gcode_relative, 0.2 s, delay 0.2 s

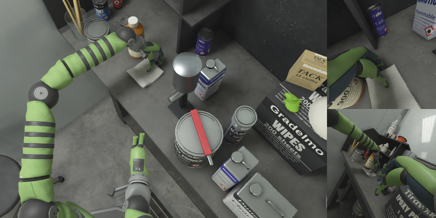R 462 196 160, 39 42 -82, 56 60 58, 24, tips 15 22 147, 23 61 143, 6 61 143. L 758 495 23, -13 -17 -98, -99 1 13, 32, tips 15 -18 147, 23 -65 144, 6 -65 143. Camera 344 -68 1182, 25 29 -92, 77 -64 0

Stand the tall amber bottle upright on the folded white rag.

T1 G91 G1 X0.0 Y0.0 Z0.0 A0.0 B0.0 C0.0 S24.4
T2 G91 G1 X-0.4 Y0.0 Z1.0 A0.0 B0.0 C0.0 S36.8
